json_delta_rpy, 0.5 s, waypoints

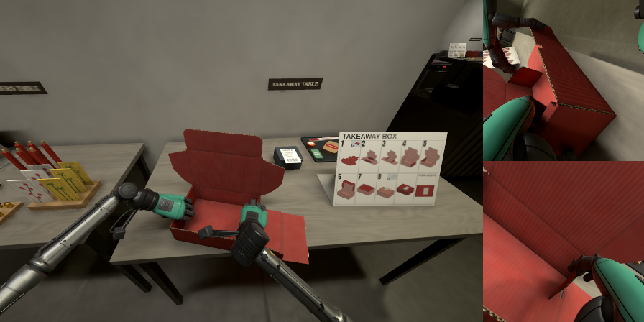R 409 -55 851, 16 -4 -99, 96 -22 16, 96, tips 15 -23 117, 21 116 118, 3 120 118, -12 117 116, -28 114 95. L 493 173 813, 40 -11 -91, 27 96 0, 6, tips 16 -39 122, 21 -59 124, 4 -60 124, -13 -60 122, -27 -60 109. Base. Head -5 35. Camera 117 -7 1368, 77 -7 -63, -9 -100 1

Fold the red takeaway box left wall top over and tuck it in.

{"right": {"position": {"x": -0.4, "y": -0.5, "z": -4.3}, "rotation": {"roll": 0.4, "pitch": 1.2, "yaw": 0.0}, "thumb": {"thumb_x": -0.2, "thumb_y": 0.1, "thumb_z": 0.6}, "index": {"index_x": 0.0, "index_y": -0.1, "index_z": 0.0}, "middle": {"middle_x": 1.2, "middle_y": -10.2, "middle_z": 4.1}, "ring": {"ring_x": 0.1, "ring_y": -0.6, "ring_z": -0.1}, "little": {"little_x": -0.2, "little_y": 0.3, "little_z": 0.7}}, "left": {"position": {"x": -0.4, "y": -1.6, "z": -7.0}, "rotation": {"roll": -1.6, "pitch": -5.4, "yaw": 0.0}, "grip": 0.00, "thumb": {"thumb_x": 1.0, "thumb_y": -5.7, "thumb_z": -0.9}, "index": {"index_x": 0.0, "index_y": 1.3, "index_z": 0.1}, "middle": {"middle_x": 0.0, "middle_y": 1.5, "middle_z": 0.2}, "ring": {"ring_x": 0.1, "ring_y": 2.3, "ring_z": -1.1}, "little": {"little_x": -0.1, "little_y": 1.2, "little_z": 0.0}}}
